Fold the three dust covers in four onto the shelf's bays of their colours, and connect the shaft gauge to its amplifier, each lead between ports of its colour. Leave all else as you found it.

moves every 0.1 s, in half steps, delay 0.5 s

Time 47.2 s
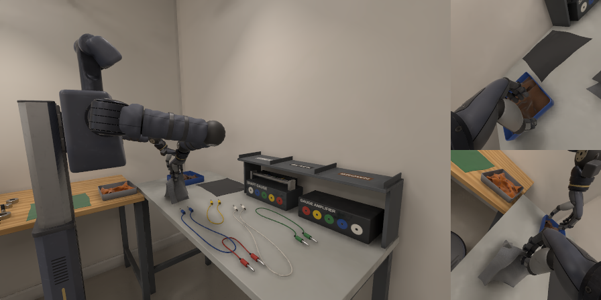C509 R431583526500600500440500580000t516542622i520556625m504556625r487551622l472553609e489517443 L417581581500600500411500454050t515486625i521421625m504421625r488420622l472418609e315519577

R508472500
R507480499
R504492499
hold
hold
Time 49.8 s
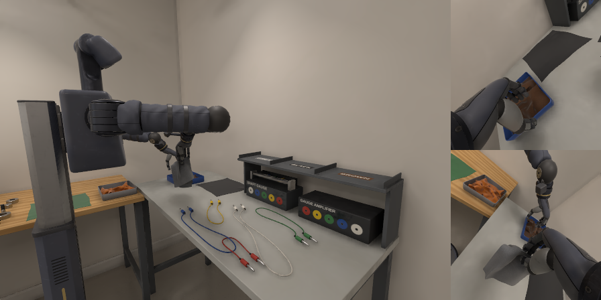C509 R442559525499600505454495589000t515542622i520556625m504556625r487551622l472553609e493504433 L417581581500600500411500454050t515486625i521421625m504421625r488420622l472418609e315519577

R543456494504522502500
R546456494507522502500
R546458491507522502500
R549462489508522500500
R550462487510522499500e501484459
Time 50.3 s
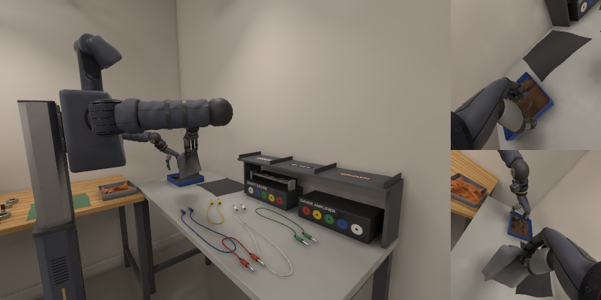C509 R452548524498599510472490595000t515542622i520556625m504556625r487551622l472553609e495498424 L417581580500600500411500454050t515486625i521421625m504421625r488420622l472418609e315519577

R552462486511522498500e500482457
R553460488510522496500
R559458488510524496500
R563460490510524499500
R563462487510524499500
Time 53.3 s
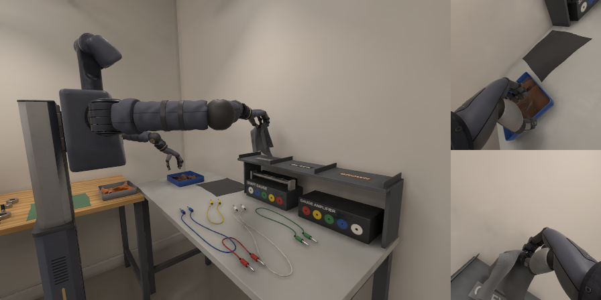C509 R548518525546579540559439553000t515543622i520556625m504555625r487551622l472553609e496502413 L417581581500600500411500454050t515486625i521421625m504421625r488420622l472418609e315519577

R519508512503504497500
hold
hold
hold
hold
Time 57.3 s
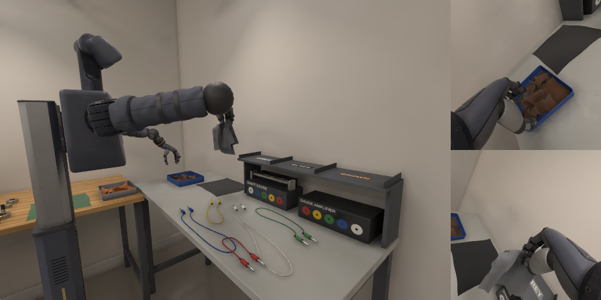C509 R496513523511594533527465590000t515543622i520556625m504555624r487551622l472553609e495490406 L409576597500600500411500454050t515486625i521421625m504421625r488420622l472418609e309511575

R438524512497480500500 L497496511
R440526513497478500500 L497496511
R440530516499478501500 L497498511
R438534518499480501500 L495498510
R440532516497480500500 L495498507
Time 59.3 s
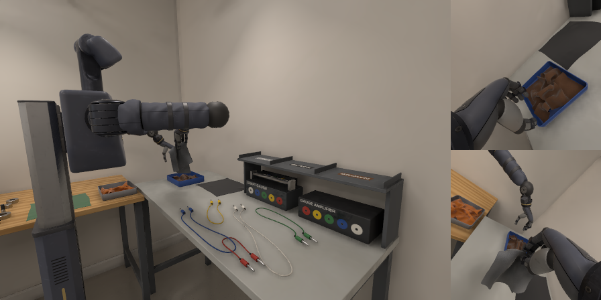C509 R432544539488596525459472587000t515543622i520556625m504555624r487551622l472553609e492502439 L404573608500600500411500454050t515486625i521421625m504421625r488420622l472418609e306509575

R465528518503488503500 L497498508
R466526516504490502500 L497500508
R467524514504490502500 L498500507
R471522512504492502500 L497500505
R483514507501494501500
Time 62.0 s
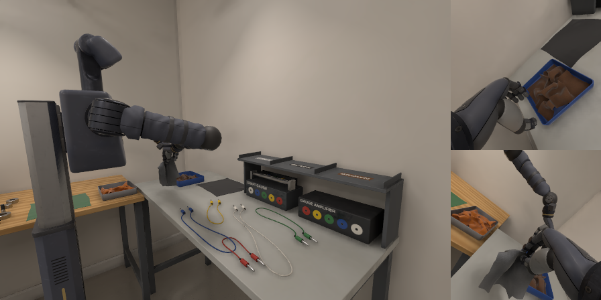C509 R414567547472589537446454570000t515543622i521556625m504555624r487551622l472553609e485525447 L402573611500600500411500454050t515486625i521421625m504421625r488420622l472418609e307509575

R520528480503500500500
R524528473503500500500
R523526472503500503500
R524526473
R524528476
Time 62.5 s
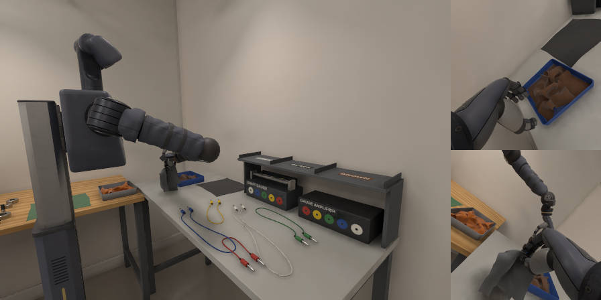C509 R416575547466583544449445566000t515543622i521556625m504555624r487551622l472552609e482537441 L402573611500600500411500454050t515486625i521421625m504421625r488420622l472418609e307508575

R523528477
R524528476
R523526477
R524528479
R522528480
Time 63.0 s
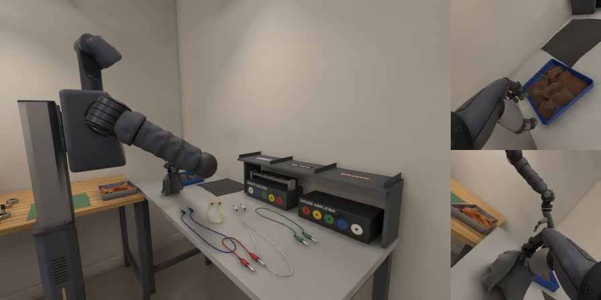C509 R422583540465582545450443565000t515543622i521556625m504555624r487551622l472552609e480547430 L402573611500600500411500454050t515486625i521421625m504421625r488420622l472418609e307508575

R522526480
R522524480e494512476
R523522477e496510474
R521520476e495508473
R521520476e494508476
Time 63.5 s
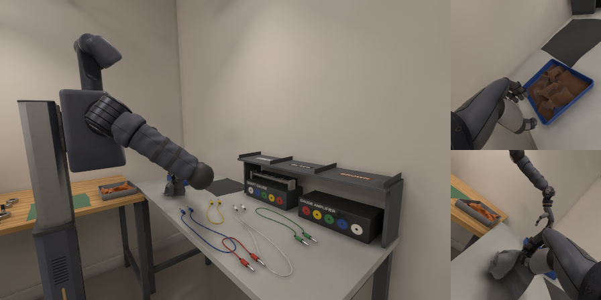C509 R428590534465582545450443565000t515543622i521556625m504555624r487551622l472552609e477554422 L402573611500600500411500454050t515486625i521421625m504421625r488420622l472418609e307508575

R521520479e493508477
R521520479e493508480
R521520479e493508480
R518518478e494506481
R518516478e494506481
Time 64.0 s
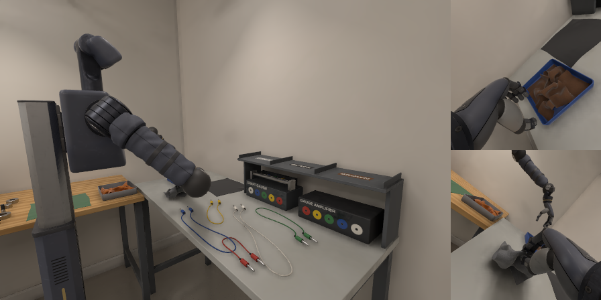C509 R434596528465582545450443565000t515543622i521556625m504555624r487551622l472552609e475557415 L402573611500600500411500454050t515486625i521421625m504421625r488420622l472418609e307508575

R517514480e495504483
R515514481e497504484
R514510485e498502489
R509506492e499500493
Re499500499
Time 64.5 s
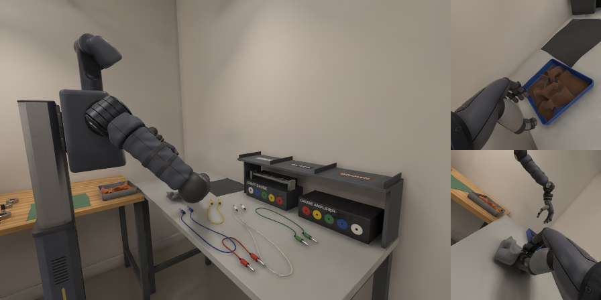C509 R440601522465582545450443565000t515543622i521556625m504555624r487551622l472552609e473558410 L402573611500600500411500454050t515486625i521421625m504421625r488420622l472418609e307508575

hold
hold
Rt502511496i500491497m500497499r500502500l500502500
Rt501500500i500500499m500504500r500508500l500507501
Rt500486502i500510500m500511501r500516501l500516501
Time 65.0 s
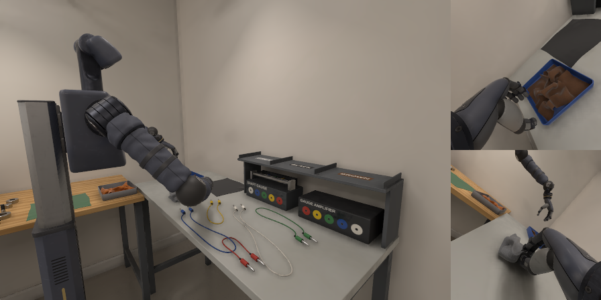C509 R443604519465582545450443565000t515543622i521556625m504555624r487551622l472552609e473559407 L402573611500600500411500454050t515486625i521421625m504421625r488420622l472418609e307508575

Rt500482502i500513500m500513500r500512500l500513500
Rt500484502i500512501r500508499
Rm500505500r500506499l500506499
hold
hold
hold
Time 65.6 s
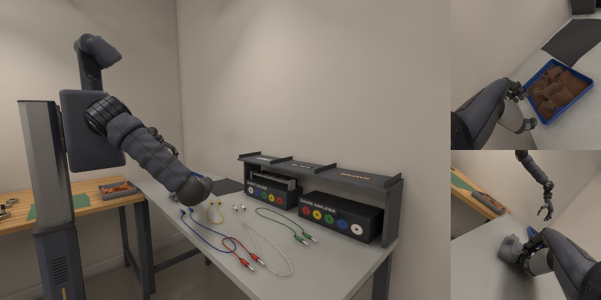C509 R443604519465582545450443565017t515532623i521564625m504565625r487564623l472566610e472559407 L402573611500600500411500454050t515486625i521421625m504421625r488420622l472418609e307508575

hold
R508496488493500495500t500496500i500504500m500504500r500504500l500504500
R514490477488500489500t500495500i500505500m500505500r500505500l500505500
R514482480482498486500
R506478489481496485500
R501472499480496483500e548436527
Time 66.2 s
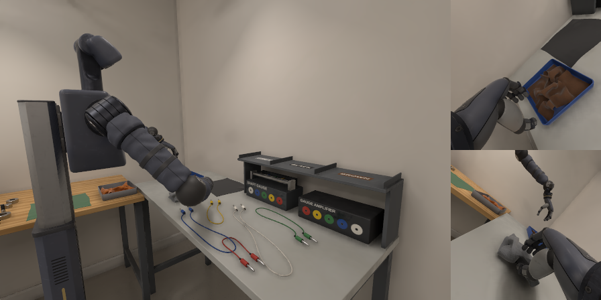C509 R443604519465582545450443565030t515524624i521570626m504570625r487570622l472572609e473559407 L402573611500600500411500454050t515486625i521421625m504421625r488420622l472418609e307508575

R498468504480494483500e545434535
R500464508480492483500e536438543
R498462510481492485500e527444546
R497462511482494486500
R494466514484496488500
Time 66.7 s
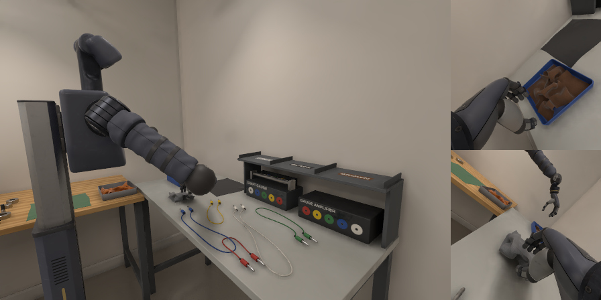C509 R445600515476592531443460572040t515519624i521575626m504574625r487575622l472576609e483547408 L402573611500600500411500454050t515486625i521421625m504421625r488420622l472418609e307509575

R497480508491498492500
R497492503
hold
R501498499
hold
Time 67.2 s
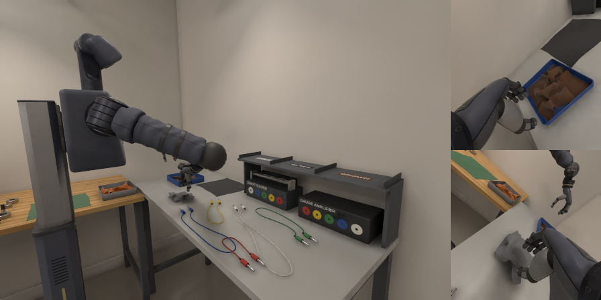C509 R445590517488598514434481573040t515519624i521575626m504575625r487575622l472576609e490532420 L402573611500600500411500454050t515486625i521421625m504421625r488420622l472418609e307508575

hold
R501502513497506497500
R501502523495514497500
R500506530495520497500
R497510530495522497500
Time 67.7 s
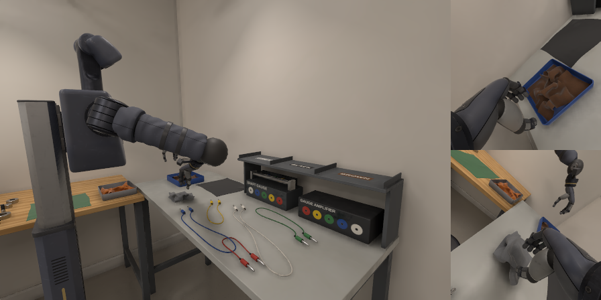C509 R445589517489599513434483573040t515519624i521575626m504575625r487575622l472576609e490531421 L402573611500600500411500454050t515486625i521421625m504421625r488420622l472418609e307508575

R494512532493522495500
R494514535492524494500
R494518538492526494500
R495520537493526495500
R495524534493522495500
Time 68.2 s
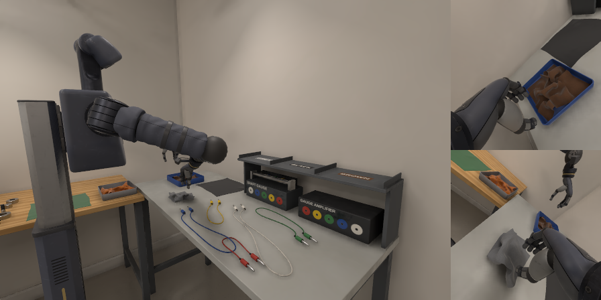C509 R445591523492599510444487582040t515519624i521575626m504575625r487575622l472576609e490530426 L402573611500600500411500454050t515486625i521421625m504421625r488420622l472418609e307508575

R497526532495520497500
R496532528495518497500e481516533
R496534522495516497500
R496522514497510497500
hold
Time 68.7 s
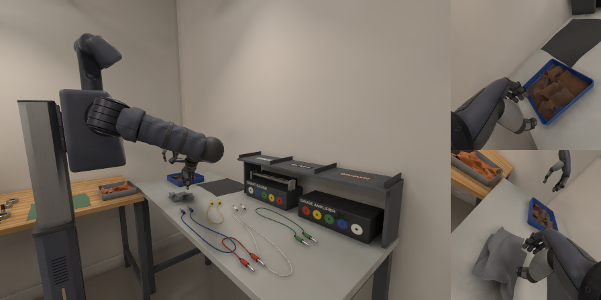C509 R444596532498600503463496593040t515519624i521575626m504575625r487575622l472576609e486533437 L402573611500600500411500454050t515486625i521421625m504421625r488420622l472418609e307508575

hold
hold
hold
R500506500
R500510500
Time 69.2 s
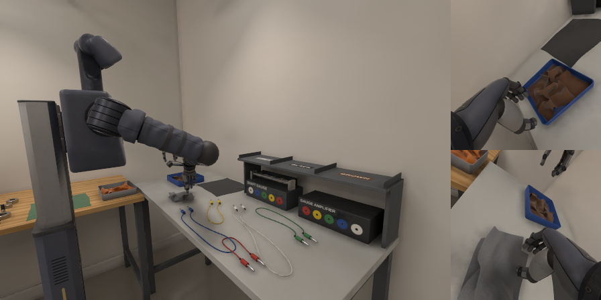C509 R443602537501600500474500596040t515519624i521575626m504575625r487575622l472576609e482536443 L402573611500600500411500454050t515486625i521421625m504421625r488420622l472418609e307508575

R501514499
R501516499
R500516500
R499514501
R499514501
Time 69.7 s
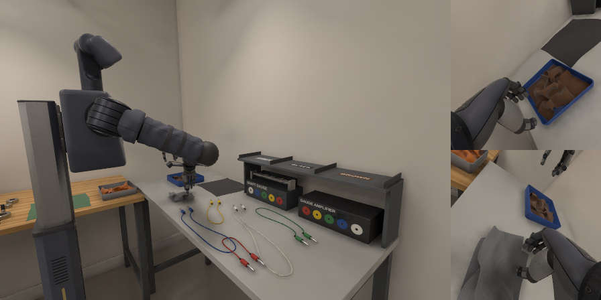C509 R443603537501600500474500596040t515519624i521575626m504575625r487575622l472576609e482537443 L402573611500600500411500454050t515486625i521421625m504421625r488420622l472418609e307508575

R499512501
R500508500
hold
Rt500501500
hold
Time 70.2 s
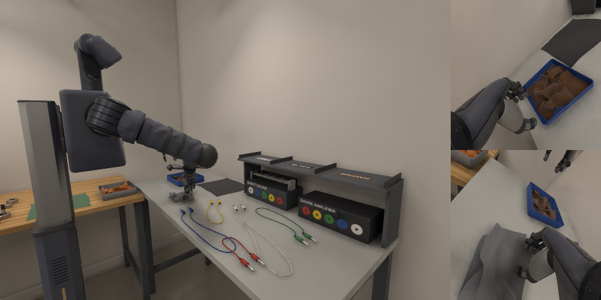C509 R443607537501600500473500596040t515519624i521575626m504575625r487575622l472576609e481539443 L402573611500600500411500454050t515486625i521421625m504421625r488420622l472418609e307508575

hold
Rt500509500i500491500m500492500r500492500l500491500
Rt500512500i500487500m500489500r500488500l500488500
Rt500512500i500491500m500489500r500489500l501494500
Rt501504500i500494500m500495500l501496500
Rt501504500m500497500
Rt501503499i500497499m500499500r500495500l500492500
Rt501508498i500495498m500498499r500494500
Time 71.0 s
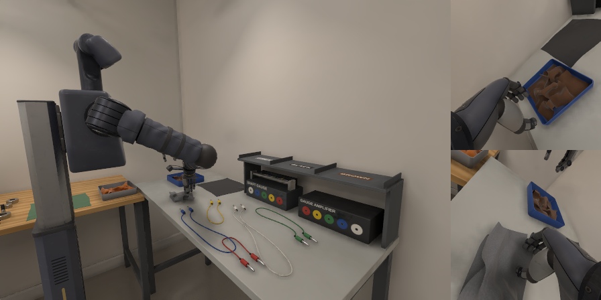C509 R443607537501600500473500596033t514521624i521570626m504570625r487571622l472571609e480539443 L402573611500600500411500454050t515486625i521421625m504421625r488420622l472418609e307508575

Rt502515496i500492498m500496499l500494500
Rt503523492i500488496m500494498
Rt503523491i499488496m500494498
Rt503519492i499488495m500495498r500498500l500499500
Rl500499500
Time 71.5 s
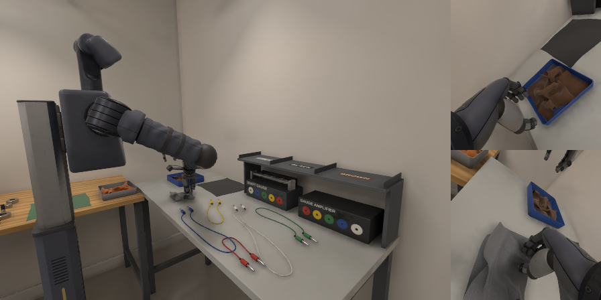C509 R443607537501600500473500596018t514528624i521561625m504562625r487560622l472562609e480539443 L402573611500600500411500454050t515486625i521421625m504421625r488420622l472418609e307508575

Ri499487495m500495498r500498500l500498500
Rt503516493i499486495r500498500
Rm501495499
Ri500485495m501495499l500499500
Rt503516493i500484494r500499500l500499500
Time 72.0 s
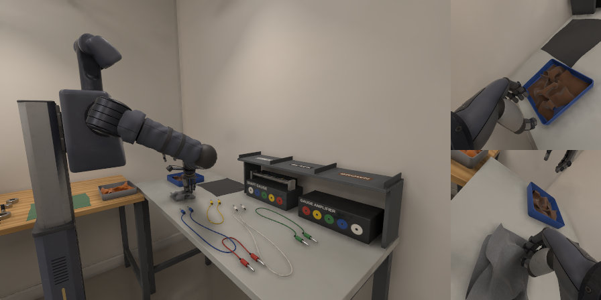C509 R443608538501600500473500596000t515542620i521557624m504558624r487556622l472558609e480539443 L402573611500600500411500454050t515486625i521421625m504421625r488420622l472418609e307508575

Rm500495498r500499500l500498500
Rt503517493i499484494r500498500
R502494496m500494498
R502480496499502501500i499483494
R503468497499504501500t502517492i499482493r500499500l500499500
R504464496500504500500t502518492m500495498r500499500
R507466496500506500500i500482493l500498500
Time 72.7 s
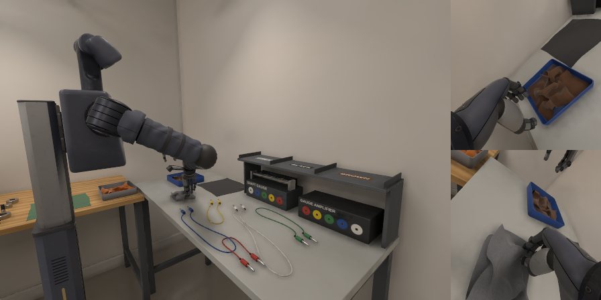C509 R443608537501600500473500596000t516544621i521558625m504555624r487552622l472554609e480539443 L402573611500600500411500454050t515486625i521421625m504421625r488420622l472418609e307508575

R507470496500508500500m501494498r500499500
R509474495500514500500i499481493r500499500
R510478491500520500500t502518491
R514480485500524500500t503519491m500494497r500499500l500499500e506498486
R515482481500526500500t503519491i500481492m500494497r500499500e508498482
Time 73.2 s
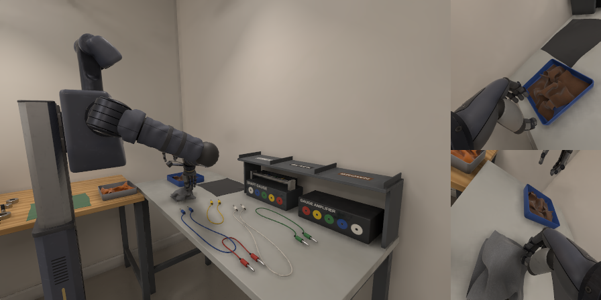C509 R444600536500600500477500597000t515544621i520558626m504554624r487550622l472552609e482536442 L402573611500600500411500454050t515486625i521421625m504421625r488420622l472418609e307508575

R520484480500526500500
R521488479500526500500r500499500
R525488477500526500500t502519491i495483493m501493497
R527488473500524500500
R529492472499522499500
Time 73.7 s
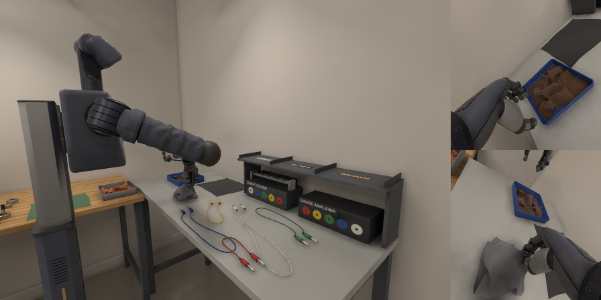C509 R447594534500600500495500600000t515544621i521557626m504553624r487549622l472551609e484535438 L402573611500600500411500454050t515486625i521421625m504421625r488420622l472418609e307509575

R526494475499520499500t503520491l500499500
R523498474500520500500
R523500474500518500500r500499500
R515500481500512500500i497482492
Rm500492496
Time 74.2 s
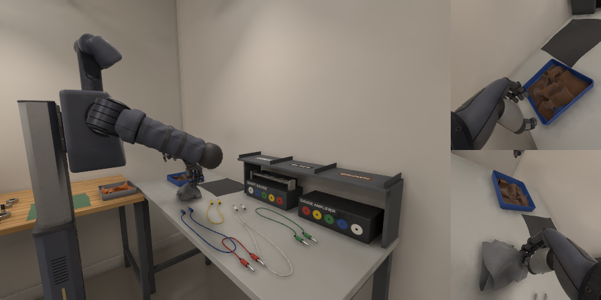C509 R454591527500600500518500598000t515545621i523555626m504553625r487548622l472550609e486537431 L402573611500600500411500454050t515486625i521421625m504421625r488420622l472418609e307509575

Rt503520490
Ri492485494
hold
hold
Ri497483492
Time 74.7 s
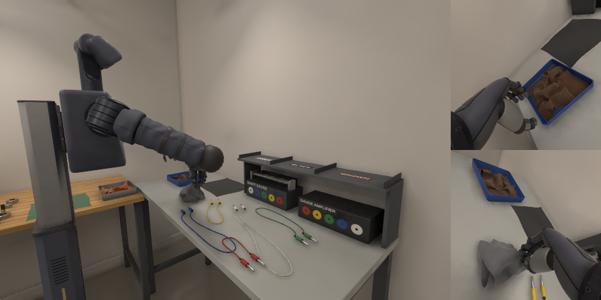C509 R459591522500600500531500595000t516545622i528553626m504553625r487547622l472549609e487538426 L402573611500600500411500454050t515486625i521421625m504421625r488420622l472418609e307509575

Ri498482492
hold
hold
Ri494485494
Ri493488494
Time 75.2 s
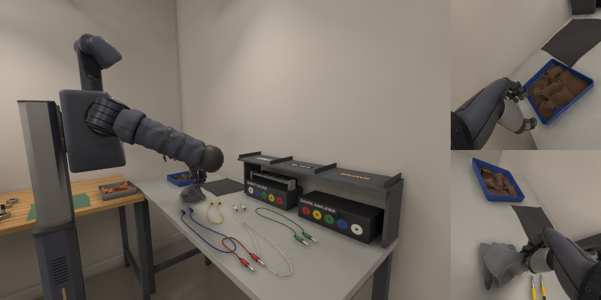C509 R458591522500600500531500595000t512546621i520554626m503553625r487547622l472549609e487538426 L402573611500600500411500454050t515486625i521421625m504421625r488420622l472418609e307509575

Ri493487494m501490496
Rt505520491i495486493
Ri498485493
Ri501483493
hold
